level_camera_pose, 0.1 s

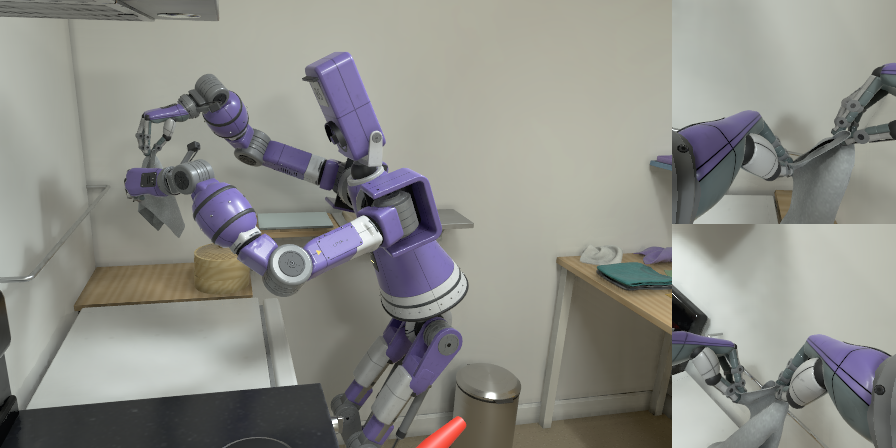R -462 237 1376, -33 93 -16, -83 -37 -41, 0, tips 14 39 124, 20 51 126, 9 51 127, -12 46 119. L -465 317 1320, -32 46 83, 95 16 27, 0, tips 14 -39 125, 19 -51 125, 5 -50 126, -12 -47 122. Base. Camera 724, 1 29 96, 100 -2 0
R384559594467593484417463459000t500500500i500500500m500500500r500500500 L384579580468546583595516527000t500500500i500500500m500500500r500500500 B500500500

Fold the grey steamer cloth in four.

Rt505532484i499480490m496488493 L383579580476546585597515520000t503475490i500515494m500506496r500499500
